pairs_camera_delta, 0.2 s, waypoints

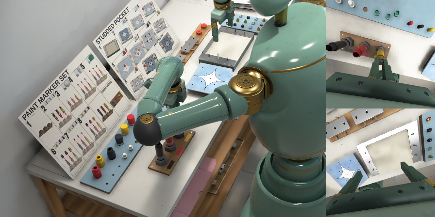R 251 -323 2073, 11 71 69, 58 -62 53, 110. L 44 16 1781, 11 71 69, 43 -66 61, 11. Base. Camera 1379, -11 -71 -69

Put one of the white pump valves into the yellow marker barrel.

R: position x=+0 y=+0 z=+0 rotation rx=-0.1 ry=+0.0 rz=+0.1 | L: position x=+0 y=+4 z=+3 rotation rx=-0.1 ry=-0.7 rz=-0.2 grip=-10 | base forward=+0 left=+0 turn_left=+0.0
